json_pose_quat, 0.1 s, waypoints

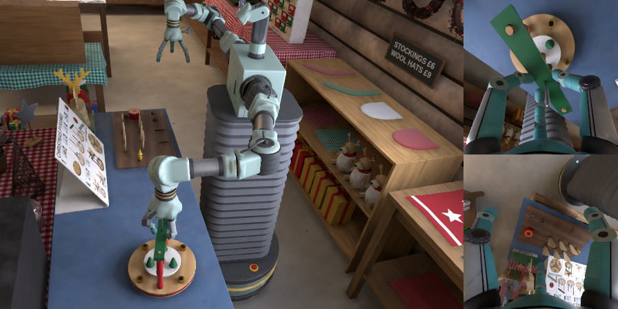R 334 -389 339, 0 0 -100, 0 100 0, 142, tips 0 -82 147, 71 41 147, -71 41 147. L 403 608 192, 1 -1 -100, 99 -11 2, 32, tips 0 29 147, 16 -12 144, -18 -12 145. Base. Camera 424 1394 1066, -20 -78 -59, -98 17 10
{"right": {"position": [0.334, -0.389, 0.339], "rotation": [0.001, 0.000, -1.000, 0.000], "gripper": 0.142, "thumb": [0.000, -0.082, 0.147], "index": [0.071, 0.041, 0.147], "middle": [-0.071, 0.041, 0.147]}, "left": {"position": [0.403, 0.608, 0.192], "rotation": [0.008, 0.746, 0.666, 0.003], "gripper": 0.032, "thumb": [0.000, 0.029, 0.147], "index": [0.016, -0.012, 0.144], "middle": [-0.018, -0.012, 0.145]}, "base": [0.000, 0.000, 0.000]}

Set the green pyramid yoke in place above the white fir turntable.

{"right": {"rotation": [0.000, 0.000, -1.000, -0.001]}, "left": {"position": [0.402, 0.608, 0.192], "rotation": [0.005, 0.744, 0.668, 0.004], "gripper": 0.035, "thumb": [0.000, 0.032, 0.147], "index": [0.018, -0.014, 0.145], "middle": [-0.020, -0.014, 0.145]}}
